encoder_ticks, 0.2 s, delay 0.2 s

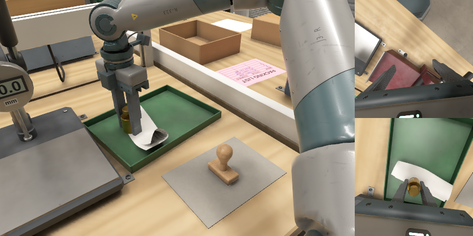R joints 0 118 -11 101 -64 76 128, 435 -628 18, 0 0 -100, -84 55 1, 41. L joints 124 -19 -119 15 137 -111 34, 678 -80 245, 0 0 -100, 0 100 0, 128. Torso joints 519. Camera 213 -121 409, 16 -81 -57, -98 -17 -3
2052,3389,1922,3193,1323,2910,3502,41,3457,1837,693,2219,3602,781,2436,128,519

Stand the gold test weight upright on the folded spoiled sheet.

2051,3389,1923,3191,1325,2911,3500,56,3456,1837,693,2219,3602,781,2436,128,519
